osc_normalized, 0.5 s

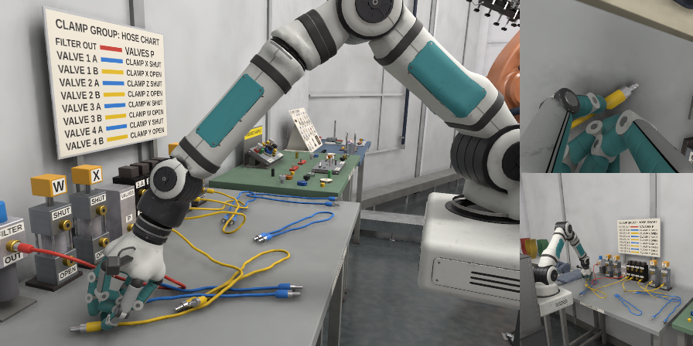R 627 381 19, 33 36 -87, 79 -61 5, 23, tips 0 -14 145, -20 7 93, 16 21 146, -5 18 150, 12 4 124. Base. Camera 159 806 393, 40 -89 -22, -91 -42 1

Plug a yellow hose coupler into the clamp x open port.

[0.000, 0.000, 0.005, 0.000, 0.000, 0.000, 0.71, 0.000, -0.014, 0.010, 0.000, 0.000, 0.000, 0.000, 0.000, 0.000, -0.026, -0.060, -0.031, 0.000, 0.000, 0.000, 0.000, 0.000, 0.000]
